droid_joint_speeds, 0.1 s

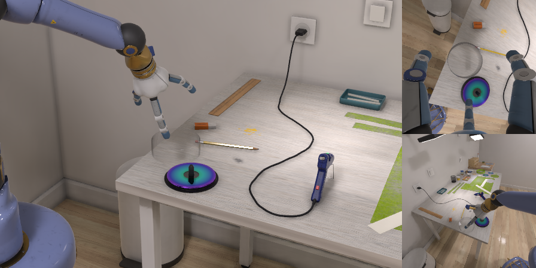R joints 97 -41 117 104 68 39 36, 516 358 909, 40 33 -86, 65 -76 2, 142, tips 0 -83 147, 71 41 147, -71 41 147. Torso joints 445. Camera 118 -1111 1614, 28 84 -46, 95 -32 0

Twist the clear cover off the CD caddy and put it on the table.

done
